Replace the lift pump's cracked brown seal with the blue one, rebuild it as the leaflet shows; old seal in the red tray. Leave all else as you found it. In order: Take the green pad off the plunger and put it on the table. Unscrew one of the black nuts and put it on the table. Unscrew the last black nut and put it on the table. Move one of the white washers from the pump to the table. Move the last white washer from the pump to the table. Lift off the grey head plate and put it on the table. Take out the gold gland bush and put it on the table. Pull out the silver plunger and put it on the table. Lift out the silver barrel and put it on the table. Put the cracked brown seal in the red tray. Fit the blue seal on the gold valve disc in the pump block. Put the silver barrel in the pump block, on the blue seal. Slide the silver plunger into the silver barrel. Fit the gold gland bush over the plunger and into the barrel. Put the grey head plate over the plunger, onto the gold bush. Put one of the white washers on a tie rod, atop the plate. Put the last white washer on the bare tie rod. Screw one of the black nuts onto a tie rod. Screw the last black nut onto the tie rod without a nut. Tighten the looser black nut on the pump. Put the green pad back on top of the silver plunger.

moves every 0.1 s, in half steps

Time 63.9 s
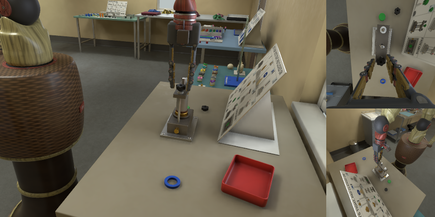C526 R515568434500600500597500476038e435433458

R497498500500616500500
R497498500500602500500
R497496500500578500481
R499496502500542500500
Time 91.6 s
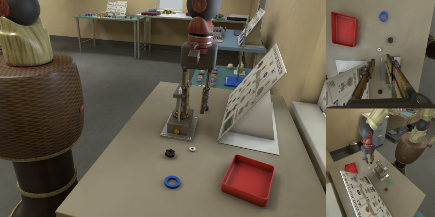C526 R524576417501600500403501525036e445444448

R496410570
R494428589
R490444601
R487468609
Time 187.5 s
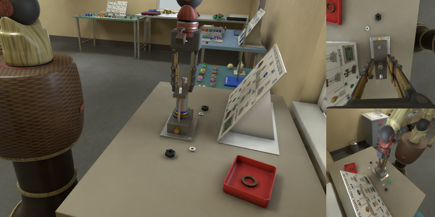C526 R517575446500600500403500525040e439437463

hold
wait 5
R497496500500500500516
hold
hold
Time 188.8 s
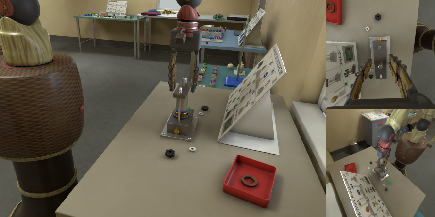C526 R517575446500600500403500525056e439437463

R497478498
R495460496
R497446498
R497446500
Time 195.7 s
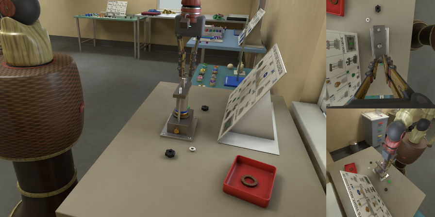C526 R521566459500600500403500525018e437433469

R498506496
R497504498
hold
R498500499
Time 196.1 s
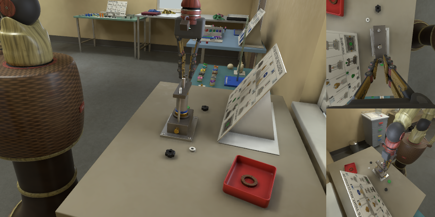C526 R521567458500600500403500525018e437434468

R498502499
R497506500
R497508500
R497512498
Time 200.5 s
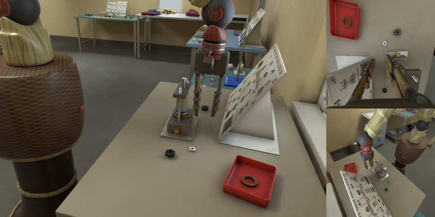C526 R533586420500600500403500525036e454453448

R460568457
R463560469
R472550478
R481540488
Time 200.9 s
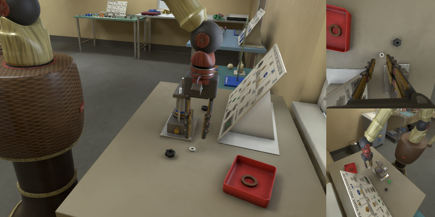C526 R526600412500600500403500525036e455459442

R488528496
R493514499
hold
hold
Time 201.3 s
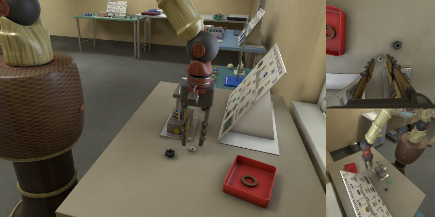C526 R524605411500600500403500525036e456461441

hold
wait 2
R499496504
R499494504
hold
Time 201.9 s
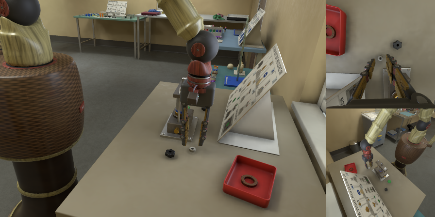C526 R525604412500600499403500525036e456461442

hold
hold
R497510500
R500520500
R499522502
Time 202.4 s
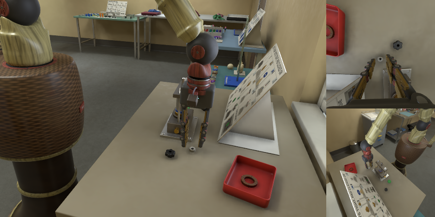C526 R525607412500600500403500525036e457462441

R502512501
R500506503
R499504502
R496506502
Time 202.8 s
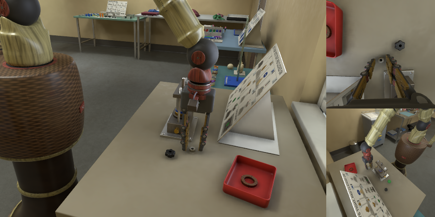C526 R525610412500600499403500525036e458464441

R496508502
hold
hold
R499496502500500500474
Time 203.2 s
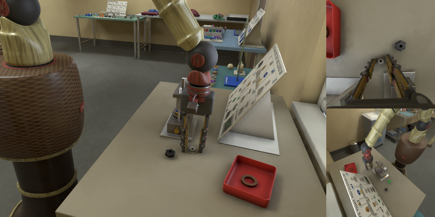C526 R525611412500600500403500525036e458465441

hold
hold
hold
hold
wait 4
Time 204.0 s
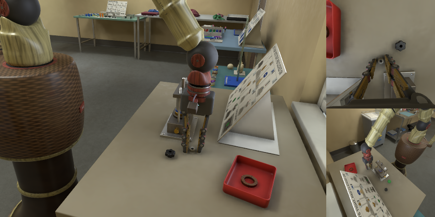C526 R525611412500600500403500525025e458465440

hold
hold
hold
hold
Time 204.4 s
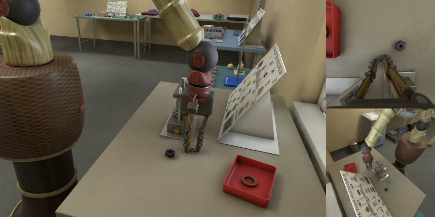C526 R525611412500600500403500525018e458465440

hold
R497492500
R499476502
R500452500
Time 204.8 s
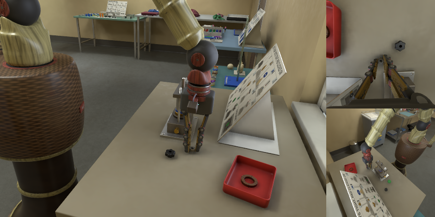C526 R525610412500600500403500525018e458464441

R499422502
R495400506
R488386516
R483380525
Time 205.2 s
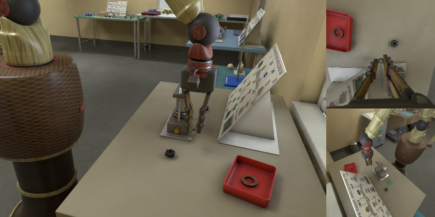C526 R524591413501600499403501525018e451452444

R482382537
R480386545
R476398557
R473414568
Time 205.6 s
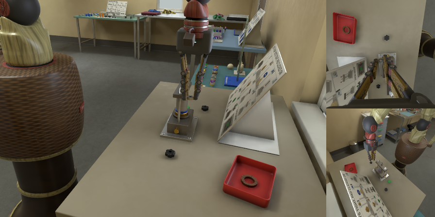C526 R520568422501600499403501525018e439438452

R472446569
R475474564
R480502545
R486514525
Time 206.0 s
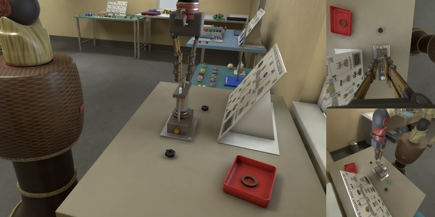C526 R515561434500600499403501525018e433432459

R491512508
R496502502
hold
hold
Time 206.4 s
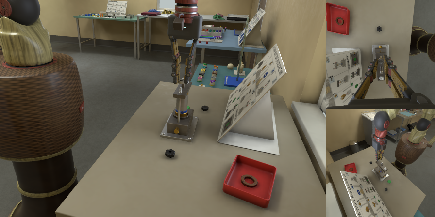C526 R515563435500600500403500525018e433432459

hold
R499498502
R497504500
R498510499
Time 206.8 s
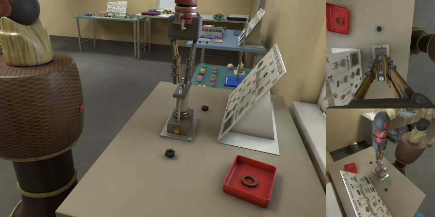C526 R514564435500600499403500525018e433432459

R497512498
R498508499
R497504500
R497502500
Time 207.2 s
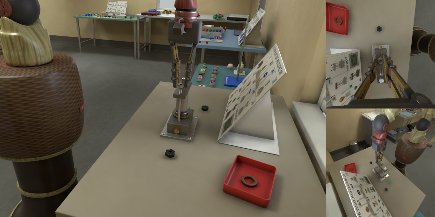C526 R515567435500600500403500525018e434433459

R496500499
R496502499
R496504499
R497506500
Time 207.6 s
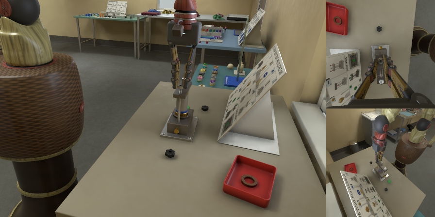C526 R514567435500600500403500525018e435434458

R497508500
R496512499
R497512498
R497510498
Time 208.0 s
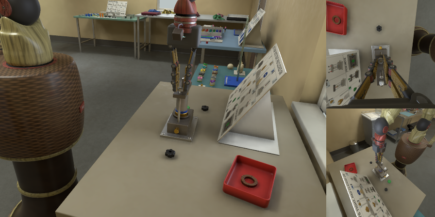C526 R514570435500600500403500525018e436435458

R496510499
R496508499
R496504499
hold
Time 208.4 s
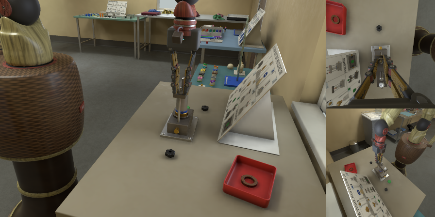C526 R514572435500600500403500525018e436435458

hold
hold
R497496500500500500500
hold
hold
hold
hold
hold
hold
hold
R497496500500500500518
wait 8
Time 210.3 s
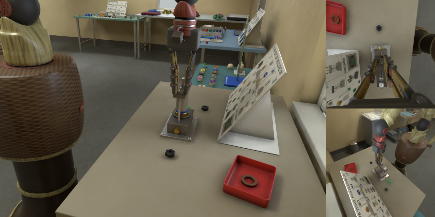C526 R514572435500600500403500525023e436435458

hold
R499498502
hold
R499494502
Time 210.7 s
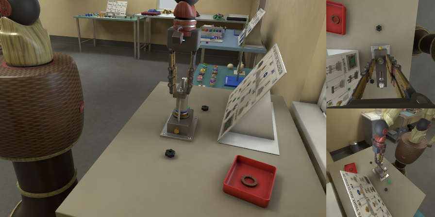C526 R514572435500600500403500525036e437435458

R497478500
R494464498
R493460492500496500500
R492470484500490500500
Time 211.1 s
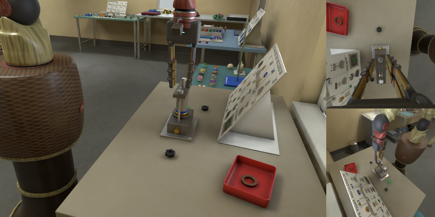C526 R514566433500600500403501523036e434433458

R488484463500480500500
R483504444500470500506
R480532428500454500500
R479558423500440500500
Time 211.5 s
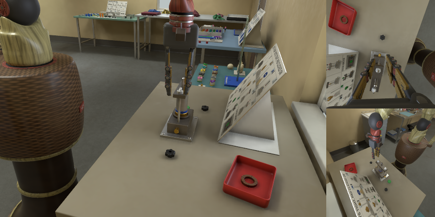C526 R510569421500600500400500496037e434434453

R482576428499432502500
R488586437497430500500
R489592449498432499500
R489590459498436499500
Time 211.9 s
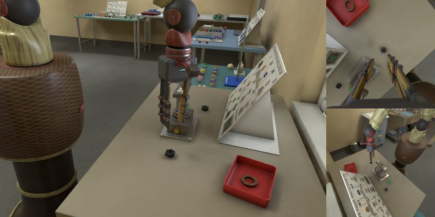C526 R508588408500600501414500449042e441444443

R489578469498448499500
R492562478497462498500
R493544487497476498500
R495530494498486499500
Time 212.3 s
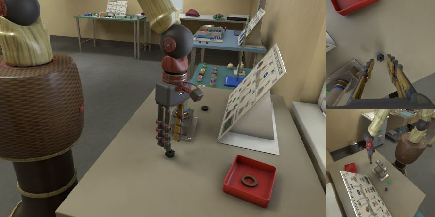C526 R507601403500600500429500429042e446453438

R497512498
hold
hold
hold
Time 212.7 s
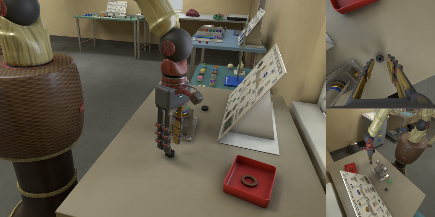C526 R507602402500600500430500428042e446454437

R500500503500534500500
R500504503500568500500
R500504503500582500500
R498504503500580500500
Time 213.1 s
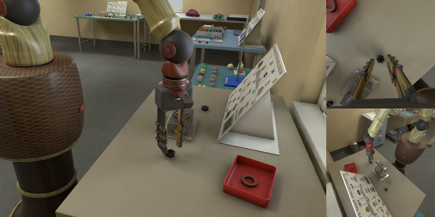C526 R507603403500600500406500467042e447455437

R498504503500580500500
R498508503498576499500
R499512502498564499500
R498516503500548500500
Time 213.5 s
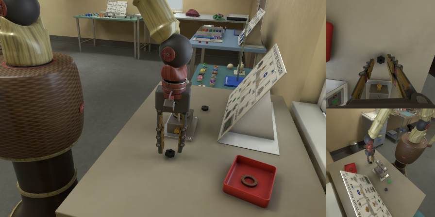C526 R507606403500600500401500517042e448456436

R498514503500526500500
R496512502
R496508502
R499506502500500500477
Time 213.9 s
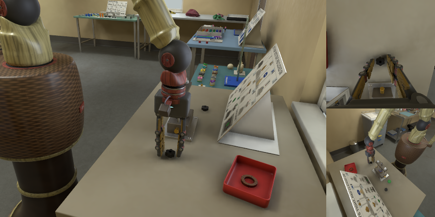C526 R507609403500600500403500524042e449458436

hold
hold
hold
hold
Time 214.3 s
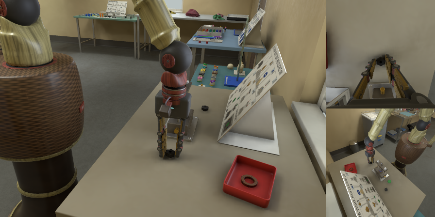C526 R507610403500600500403500524028e449459435

hold
hold
hold
hold
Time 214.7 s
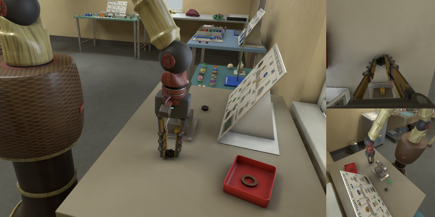C526 R507610403500600500403500524027e449459435

hold
hold
R498486503500498500500
R498472506500496500500
R500454513498486499500
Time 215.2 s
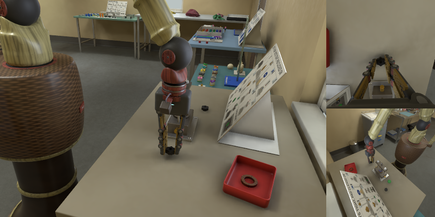C526 R507606404500600500402500522027e448457436

R500438520500472500500
R499420527500456500500
R501406531502442501500
R502396537502432501500
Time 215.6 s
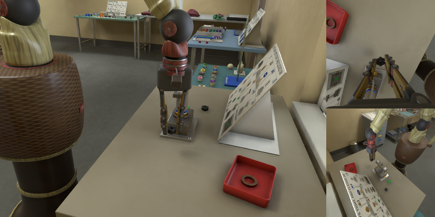C526 R508590409501600499401501487027e442447442

R504394541502426501500
R507396546502424501500
R511400551502424501500
R512410560502430501500
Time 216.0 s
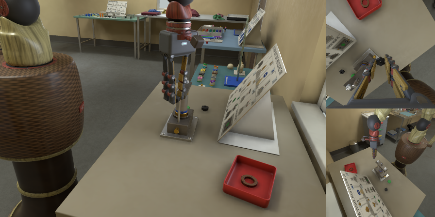C526 R509569419501600500422500437027e434436451

R514424567500438500500
R514450567500450500500
R513476561502464501500
R510500546502476501500
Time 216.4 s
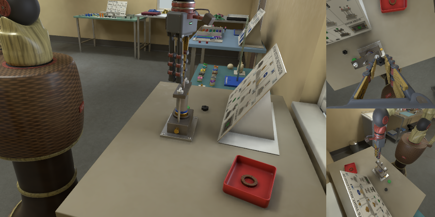C526 R513560432500600500446500416027e431431458

R506510528502486501500
R501508511501492498500
R498500503501498498500
hold
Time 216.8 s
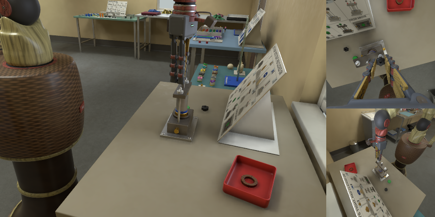C526 R513562434500600500451500413027e432431459

hold
R499498502
R502502501
R503506500
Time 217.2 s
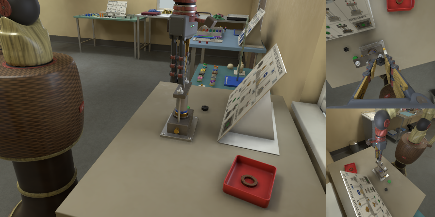C526 R514563434500600500451500413027e432431459

R501508498
R500508497
R500506497
R498504499
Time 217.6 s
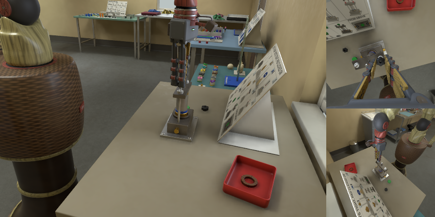C526 R514565434500600500451500413027e434433459

R500506500
R500506500
R499508502
R497508500
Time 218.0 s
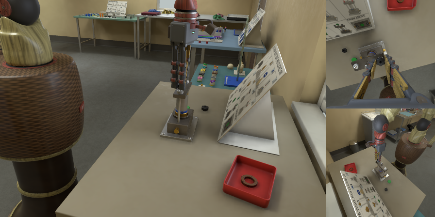C526 R514567434500600501451501413027e435434458

hold
R497496500
hold
hold
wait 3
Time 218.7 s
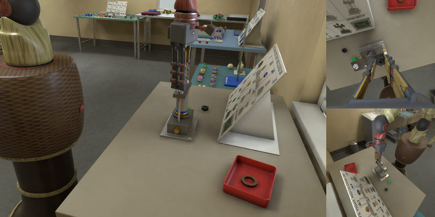C526 R514567434500600500450500413027e435434458

R497498500500548500500
R497498500500596500500
R497498500500618500500
R497498500500618500500
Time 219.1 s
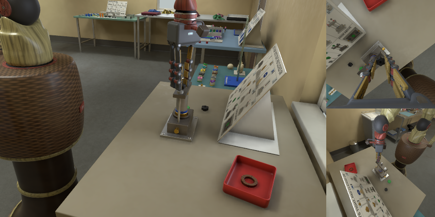C526 R514567434500600500412501452027e435434458

R497498500500618500500
R497498500500618500500
R497498500500620500500
R499498502500620500500
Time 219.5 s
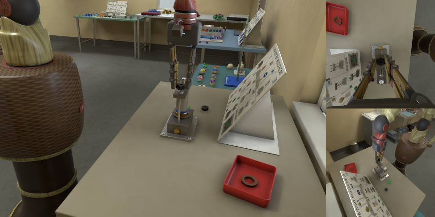C526 R514567434500600500407501536027e435434458

R499498502500618500500
R499498502500618500500
R499498502500620500500
R500498500500620500500
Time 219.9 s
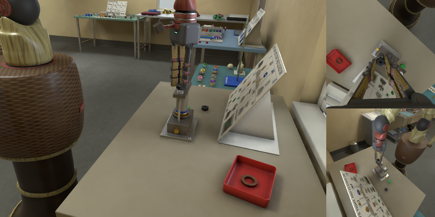C526 R515567435500600499467501594027e435434459

R500498500500618500500
R500498500501618498500
R500498500501618498500
R500498500500620500500
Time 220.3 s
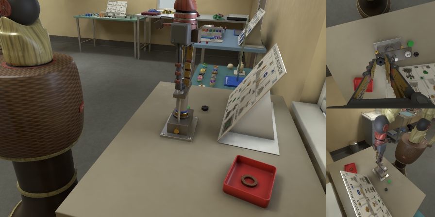C526 R515567434499600500550501587027e435434458

R500498500501620498500
R498498499501618498500
R500498497500618500500
R500498497498620499500
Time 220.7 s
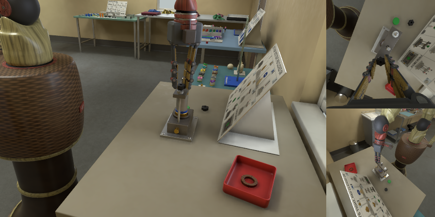C526 R515568434499600500598501518027e435434458

R498498499500620497500
R498498499498618499500
R498498499498618499500
R498498499498620499500
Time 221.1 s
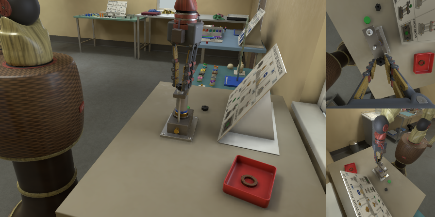C526 R515568434500600500577500436027e435434458

R498498499500620500500
R498498499498614499500
R498498499498594499500
R498498499500570500515
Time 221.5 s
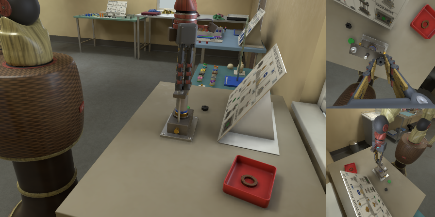C526 R515568434500600500508500400027e435434458

R498498499500538500511
hold
hold
hold
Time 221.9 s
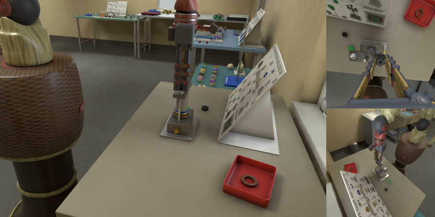C526 R515568434500600501491501400034e435434458

hold
R496496502498492499500
R498496503498450499500
R499496502500406500500
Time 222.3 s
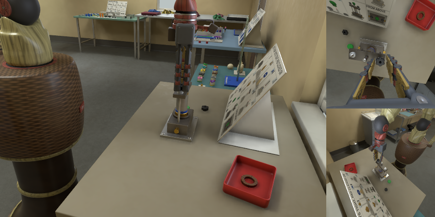C526 R515568434501600500506500400038e435434458

R500498500500382500500
R498498499500378500500
R496498499500378500500
R494496501500378500500
